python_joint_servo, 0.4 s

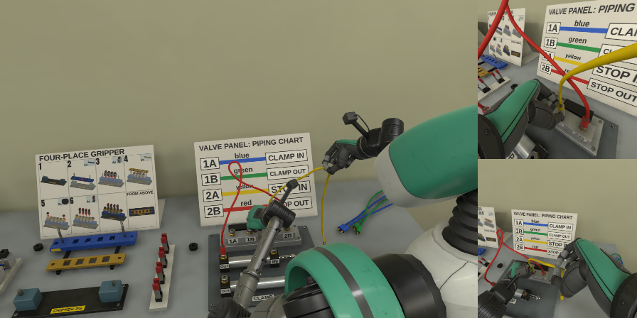R joints 74 49 -59 119 51 -74 98, 523 -69 1160, 21 58 -79, 94 -34 0, 0, tips 18 38 106, 19 54 109, 7 45 63, -10 43 56, -22 42 51. L joints 42 21 -47 90 6 -68 93, 623 62 948, 35 -41 -84, -81 -58 -5, 2, tips 17 -35 123, 16 -59 125, 7 -45 62, -10 -43 56, -22 -42 51. Torso joints 325. Base. Camera -272 415 1673, 85 -26 -45, -32 -95 -6
right.servo_j([1.284, 0.860, -1.024, 2.081, 0.883, -1.284, 1.702])
right.gripper.move(0.000)
right.move_thumb(0.018, 0.038, 0.106)
right.move_index(0.019, 0.054, 0.109)
right.move_middle(0.007, 0.045, 0.063)
right.move_ring(-0.010, 0.043, 0.056)
right.move_little(-0.022, 0.042, 0.051)
left.servo_j([0.742, 0.366, -0.820, 1.569, 0.103, -1.193, 1.628])
left.gripper.move(0.002)
left.move_thumb(0.017, -0.035, 0.123)
left.move_index(0.016, -0.059, 0.125)
left.move_middle(0.007, -0.045, 0.062)
left.move_ring(-0.010, -0.043, 0.056)
left.move_little(-0.022, -0.042, 0.051)
torso.move(0.325)
base.move(0.000, 0.000, 0.000)

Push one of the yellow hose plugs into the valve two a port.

right.servo_j([1.285, 0.859, -1.024, 2.080, 0.883, -1.285, 1.701])
right.move_thumb(0.019, 0.046, 0.102)
right.move_index(0.020, 0.046, 0.104)
right.move_ring(-0.010, 0.043, 0.055)
right.move_little(-0.021, 0.042, 0.051)
left.servo_j([0.742, 0.365, -0.819, 1.568, 0.102, -1.192, 1.626])
left.gripper.move(0.000)
left.move_thumb(0.016, -0.052, 0.118)
left.move_index(0.019, -0.041, 0.118)
